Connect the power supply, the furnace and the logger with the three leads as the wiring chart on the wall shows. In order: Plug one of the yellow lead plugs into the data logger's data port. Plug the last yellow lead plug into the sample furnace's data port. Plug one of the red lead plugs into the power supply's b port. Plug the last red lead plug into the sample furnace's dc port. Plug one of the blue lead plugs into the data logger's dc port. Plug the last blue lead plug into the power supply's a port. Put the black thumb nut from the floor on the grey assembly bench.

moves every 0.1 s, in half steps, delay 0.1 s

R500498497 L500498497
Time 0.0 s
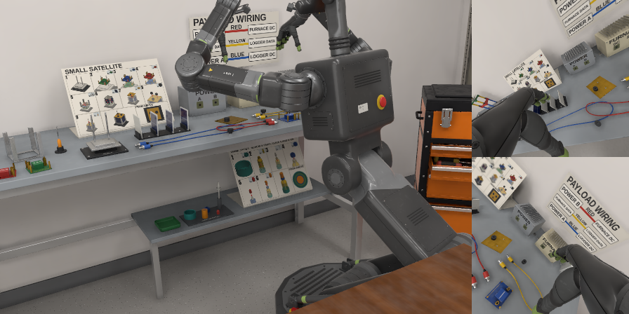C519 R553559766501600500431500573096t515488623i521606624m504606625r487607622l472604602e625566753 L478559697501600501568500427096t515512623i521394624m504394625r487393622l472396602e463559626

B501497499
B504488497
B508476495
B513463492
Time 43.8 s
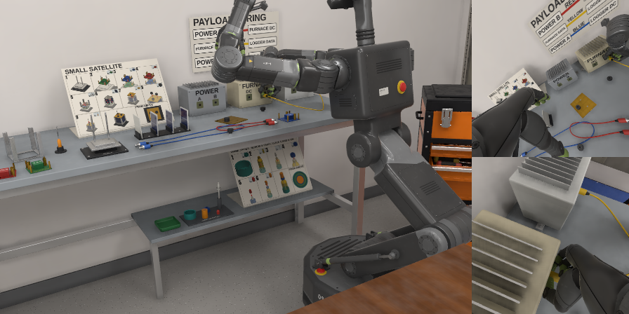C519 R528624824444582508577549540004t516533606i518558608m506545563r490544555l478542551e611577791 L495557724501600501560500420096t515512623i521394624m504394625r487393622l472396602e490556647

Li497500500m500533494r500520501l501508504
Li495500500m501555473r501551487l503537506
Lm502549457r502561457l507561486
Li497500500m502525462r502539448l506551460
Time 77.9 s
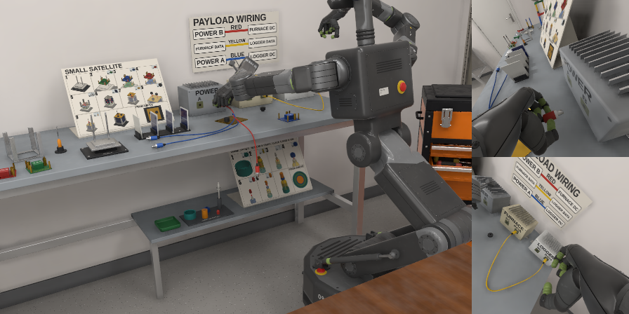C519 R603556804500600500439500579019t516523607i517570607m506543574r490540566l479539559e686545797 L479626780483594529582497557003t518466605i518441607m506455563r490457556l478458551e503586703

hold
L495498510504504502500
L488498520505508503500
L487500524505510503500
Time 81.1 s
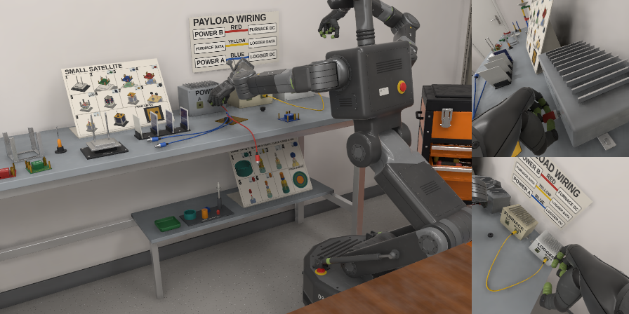C519 R603556804500600500439500579019t516523607i517570607m506543574r490540566l479539559e686545797 L473626792484591537588497548002t517466605i518441607m506455563r490457556l478458551e507585708

L496498517
L496498520
L496498520
L497498518
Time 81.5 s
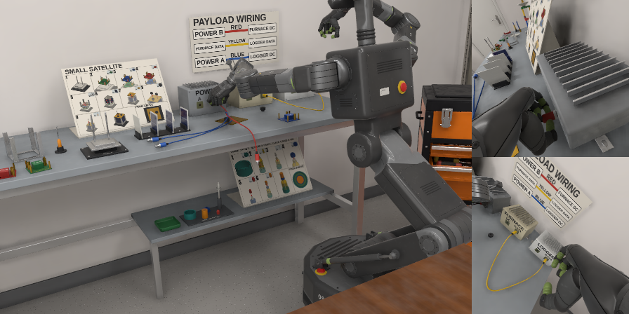C519 R603556803500600500439500579019t516523607i517570607m506543574r490540566l479539559e686545797 L472626794483591537588497548002t516465605i518441607m506455563r490457556l478458551e509585710

Lt504484492i503516491
hold
L501500507e501492502
L504500502
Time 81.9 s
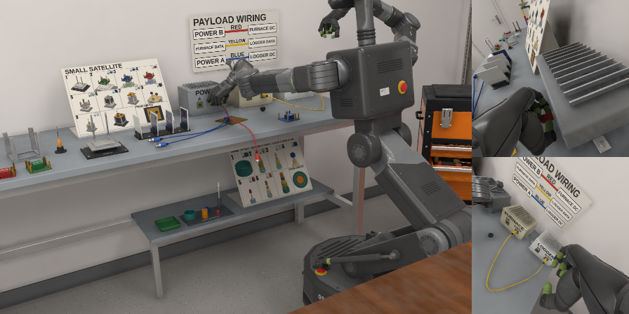C519 R603556803500600500439500579019t516523607i517570607m506543574r490540566l479539559e686545797 L472626794483591537588497548002t514465605i519440607m506455563r490457556l478458551e510585711

L506500500
hold
hold
hold
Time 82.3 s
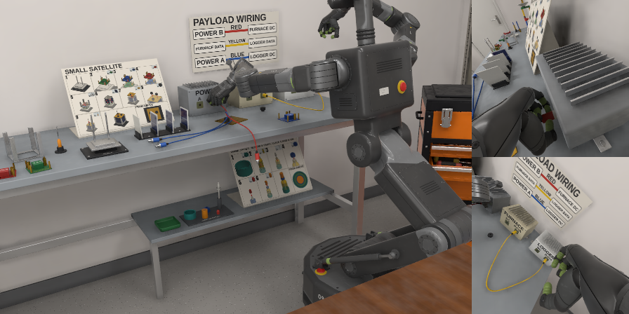C519 R602556804500600500439500579019t516523607i517570607m506543574r490540566l479539559e686545797 L472626794483591537588497548002t515465605i520440607m506455563r490457556l478458551e508584710

L504500505
hold
hold
hold
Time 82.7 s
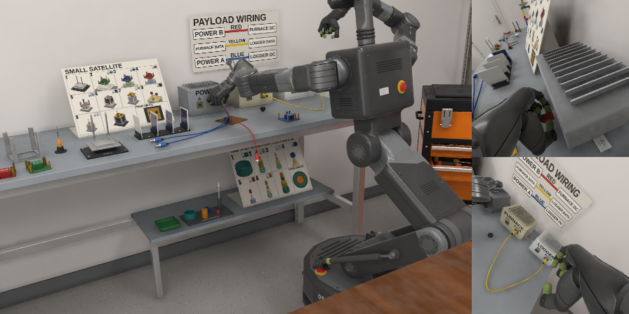C519 R603556804500600500439500579019t516523607i517570607m506543574r490540566l479539559e686545797 L472626794483591537588497548002t515465605i520440607m506455563r490457556l478458551e508584710

hold
hold
hold
hold
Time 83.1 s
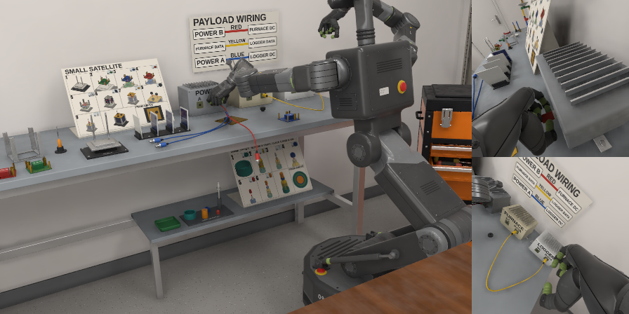C519 R603556804500600500439500579019t516523607i517570607m506543574r490540566l479539559e686545797 L472626794483591537588497548002t515465605i520440607m506455563r490457556l478458551e509584710

hold
hold
hold
hold
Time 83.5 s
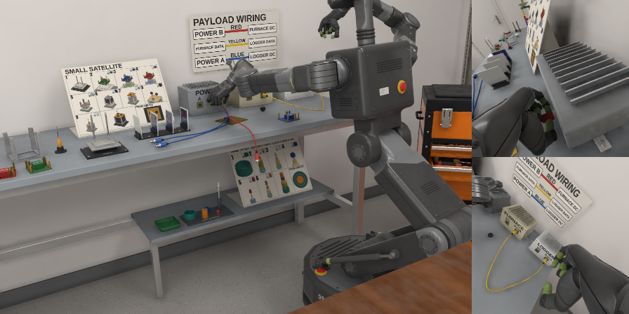C519 R603556804500600500439500579019t516523607i517570607m506543574r490540566l479539559e686545797 L472626794483591537588497548002t515465605i520440607m506455563r490457556l478458551e509584710

hold
hold
hold
hold
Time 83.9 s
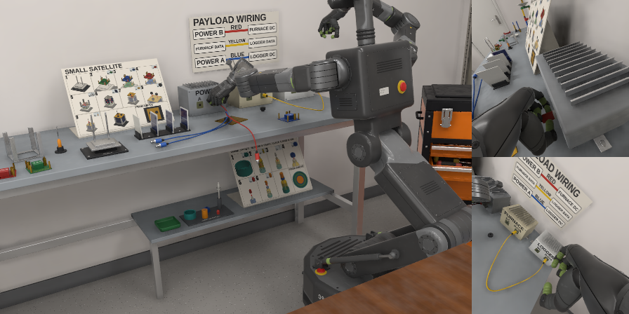C519 R603556804500600500439500579019t516523607i517570607m506543574r490540566l479539559e686545797 L472626794483591537588497548002t515465605i520440607m506455563r490457556l478458551e509584710

hold
hold
hold
hold
